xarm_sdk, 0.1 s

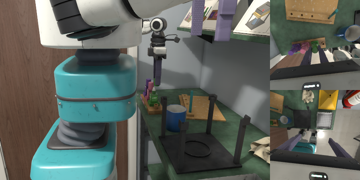R 277 -126 401, 0 0 -100, 0 -100 0, 128. L 265 406 141, 0 0 -100, 7 -100 0, 27. Base. Camera 101 -575 427, 6 95 -32, 100 -6 1
right.set_servo_cartesian([277.2, -126.3, 400.7, -180.0, 0.0, 0.0])
right.set_gripper_position(850)
left.set_servo_cartesian([265.4, 406.1, 141.2, -179.9, -0.3, 4.0])
left.set_gripper_position(180)
base.move(0.0, 0.0, 0.0)

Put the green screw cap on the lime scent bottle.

right.set_servo_cartesian([277.4, -126.2, 400.4, -180.0, 0.0, 0.0])
left.set_servo_cartesian([255.9, 406.0, 140.7, -179.8, 0.2, 5.4])
left.set_gripper_position(124)
